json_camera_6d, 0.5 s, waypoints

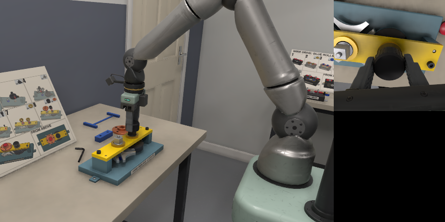R -118 49 1003, -8 94 33, 25 -30 92, 46. Camera 1360, 8 -94 -33
{"arm": {"position": [-0.118, 0.049, 1.003], "rotation": [-0.966, -0.152, 0.211, 0.249, -0.301, 0.921], "gripper": 0.046}}

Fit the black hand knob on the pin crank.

{"arm": {"position": [-0.118, 0.049, 1.003], "rotation": [-0.941, 0.041, -0.335, -0.328, -0.336, 0.883], "gripper": 0.036}}
